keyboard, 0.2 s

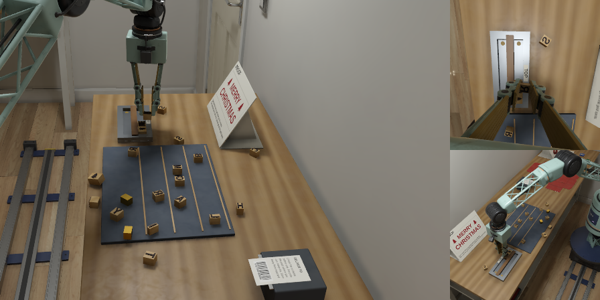R -195 739 1501, 1 100 -2, 100 0 5, 24. Base. Camera 820, 4 51 86, 100 -7 0

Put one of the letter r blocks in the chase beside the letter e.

> a15 f4 w13 q5 x10
